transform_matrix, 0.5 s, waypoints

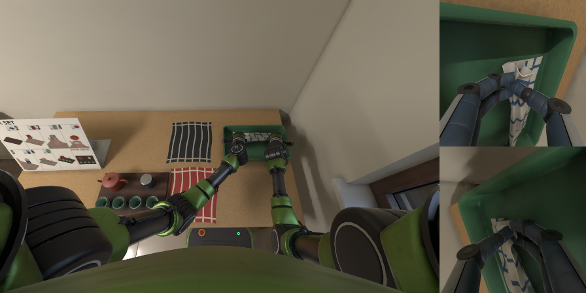R 603 -296 816, 46 -22 -86, -86 14 -50, 0, tips 0 -7 145, 12 4 147, -12 4 147. L 599 -91 815, 47 -6 -88, 88 -1 47, 0, tips 0 4 141, 12 -5 144, -12 -6 144. Base. Camera 99 0 1655, 48 1 -88, 2 -100 0
right matrix: -0.233 -0.857 0.460 0.603 -0.964 0.143 -0.223 -0.296 0.125 -0.496 -0.859 0.816; gripper: 0.000; thumb: 0.000 -0.007 0.145; index: 0.012 0.004 0.147; middle: -0.012 0.004 0.147
left matrix: 0.035 0.884 0.466 0.599 0.998 -0.005 -0.065 -0.091 -0.055 0.468 -0.882 0.815; gripper: 0.000; thumb: 0.000 0.004 0.141; index: 0.012 -0.005 0.144; middle: -0.012 -0.006 0.144
base: 0.000 0.000 0.000

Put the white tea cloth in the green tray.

right matrix: -0.235 -0.869 0.435 0.574 -0.962 0.145 -0.231 -0.298 0.138 -0.473 -0.870 0.807; thumb: 0.000 0.023 0.125; index: 0.012 -0.022 0.132; middle: -0.012 -0.021 0.132
left matrix: 0.033 0.884 0.466 0.578 0.998 -0.004 -0.062 -0.090 -0.052 0.467 -0.883 0.807; thumb: 0.000 -0.015 0.129; index: 0.012 0.011 0.135; middle: -0.012 0.011 0.135
